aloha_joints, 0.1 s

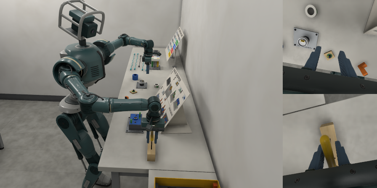R joints 80 44 -78 65 -99 92 -84, 571 -346 101, -1 -1 -100, -97 -25 1, 26. L joints 114 86 -107 121 -85 96 50, 344 379 178, 0 0 -100, 25 -97 0, 42. Torso joints 419. Base. Camera 793 -1294 851, -25 86 -45, 96 29 2
[1.990, 1.496, -1.859, 2.117, -1.475, 1.670, 0.875, 0.38, 1.395, 0.762, -1.368, 1.127, -1.722, 1.603, -1.475, 0.24, 0.419, 0.000, 0.000, 0.000]

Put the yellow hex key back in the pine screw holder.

[1.990, 1.496, -1.859, 2.117, -1.475, 1.670, 0.875, 0.38, 1.395, 0.762, -1.368, 1.128, -1.722, 1.603, -1.474, 0.33, 0.419, 0.000, 0.000, 0.000]
